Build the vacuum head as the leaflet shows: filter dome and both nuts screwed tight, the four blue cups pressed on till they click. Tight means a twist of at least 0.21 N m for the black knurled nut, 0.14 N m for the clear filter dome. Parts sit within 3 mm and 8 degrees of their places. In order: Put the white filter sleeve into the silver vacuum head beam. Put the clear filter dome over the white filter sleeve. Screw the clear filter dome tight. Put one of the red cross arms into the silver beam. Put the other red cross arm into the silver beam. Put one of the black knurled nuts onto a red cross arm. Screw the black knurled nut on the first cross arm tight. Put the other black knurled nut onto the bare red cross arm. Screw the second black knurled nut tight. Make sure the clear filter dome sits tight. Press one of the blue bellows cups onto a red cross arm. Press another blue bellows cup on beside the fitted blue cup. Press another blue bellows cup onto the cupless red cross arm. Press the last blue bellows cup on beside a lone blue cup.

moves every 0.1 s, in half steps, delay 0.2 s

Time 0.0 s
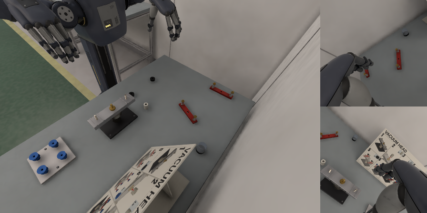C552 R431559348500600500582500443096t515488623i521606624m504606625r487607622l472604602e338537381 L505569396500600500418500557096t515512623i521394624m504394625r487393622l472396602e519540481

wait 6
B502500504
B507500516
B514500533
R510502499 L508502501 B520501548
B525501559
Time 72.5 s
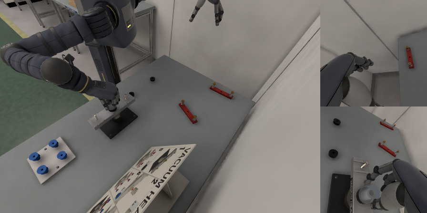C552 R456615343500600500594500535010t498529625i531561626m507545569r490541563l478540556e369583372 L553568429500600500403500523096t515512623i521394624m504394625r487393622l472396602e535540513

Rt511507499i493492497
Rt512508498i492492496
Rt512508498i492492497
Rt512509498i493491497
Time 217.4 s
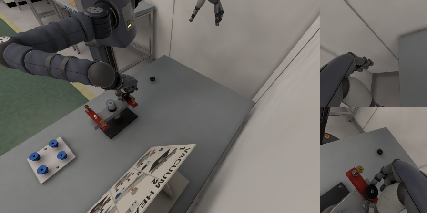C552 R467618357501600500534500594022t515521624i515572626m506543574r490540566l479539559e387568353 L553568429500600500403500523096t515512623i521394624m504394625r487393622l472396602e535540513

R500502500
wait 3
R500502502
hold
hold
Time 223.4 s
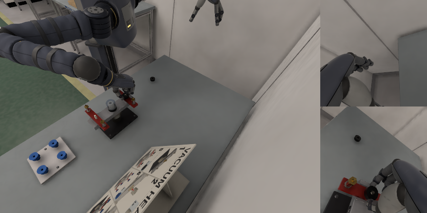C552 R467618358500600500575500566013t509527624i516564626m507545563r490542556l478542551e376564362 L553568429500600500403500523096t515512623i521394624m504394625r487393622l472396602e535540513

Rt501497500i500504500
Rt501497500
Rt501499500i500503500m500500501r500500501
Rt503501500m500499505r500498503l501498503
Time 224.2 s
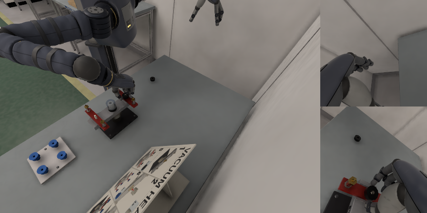C552 R467618358500600500576500565018t513523624i515570625m507544568r490540561l478540555e376564362 L553568429500600500403500523096t515512623i521394624m504394625r487393622l472396602e535540513

Ri500499500m500499503
Rm500500502r500500502
R500500500500498500500r500500502l501500502
R500500500500496500500r500500502
Rr500500502
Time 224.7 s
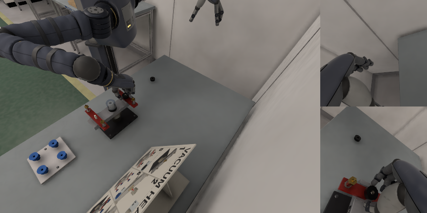C552 R467618358500600500576500565018t514524624i515570625m506543573r490540563l478540557e376564362 L553568429500600500403500523096t515512623i521394624m504394625r487393622l472396602e535540513

R500498498
hold
hold
R502500500l500500501
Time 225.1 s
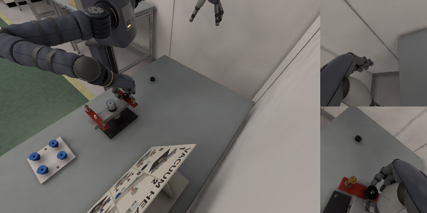C552 R467617357500600500575500566018t514524624i515569625m506543574r490540566l479539559e377565362 L553568429500600500403500523096t515512623i521394624m504394625r487393622l472396602e535540513

Rt501500500
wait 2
Rt500504500i500497500
hold
Rt500499500i500497500
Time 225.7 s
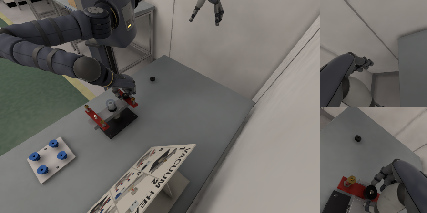C552 R468617357500600500575500566017t515524624i515569625m506543574r490540566l478539560e377565362 L553568429500600500403500523096t515512623i521394624m504394625r487393622l472396602e535540513

Rt500499500i499497500
Rt500503500i500499500
Rt501509499i501494499m500500499r500500499l500500499
Rt501514497i502490497m500500497r500500497l501500497
Rt501514497i501489497
Rt501514497i501488497m500500497r500500497
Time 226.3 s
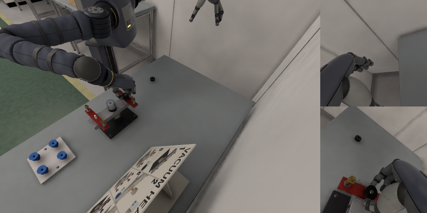C552 R467617357500600500575500566014t515526624i516566625m506543573r490540565l478539559e377565362 L553568429500600500403500523096t515512623i521394624m504394625r487393622l472396602e535540513

Rm500500497r500500497l501500498
R500500500m500500497l500500498
Rm500500497r500500497l500500498
Rm500500497r500501497l500500498
hold
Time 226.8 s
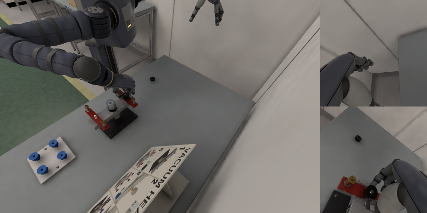C552 R467617357500600500575500567013t514527625i515566625m506543568r490540561l479540555e377565362 L553568429500600500403500523096t515512623i521394624m504394625r487393622l472396602e535540513

Rm500500497r500501497l500501498
hold
hold
Rm500501499r500501499l500501499
hold
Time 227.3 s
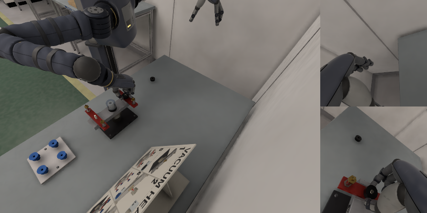C552 R467617357500600500575500567013t514527625i515566625m506544564r490542557l478541552e377565362 L553568429500600500403500523096t515512623i521394624m504394625r487393622l472396602e535540513

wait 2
R500500500500504500500
R500500500500514500500
R500500500500520500500
R500500500500520500500
R500500500500522500500
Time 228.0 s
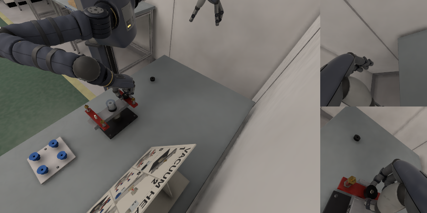C552 R467617357500600500579500561014t514527625i515566625m506544563r490542557l478541552e375564364 L553568429500600500403500523096t515512623i521394624m504394625r487393622l472396602e535540513

R502500500500522500500
R500500500500520500500
R500500500500520500500t505514497m500501499r499501499l500500499
R500500500500522500500
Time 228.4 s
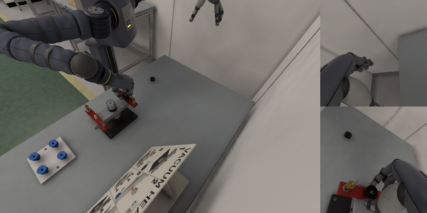C552 R467617357500600500588500548014t512526624i515566625m506544563r490542557l478541552e373562366 L553568429500600500403500523096t515512623i521394624m504394625r487393622l472396602e535540513

R500500500500522500500
R500500502500520500500
R500500502500520498500
R500500500500522500500t507513497
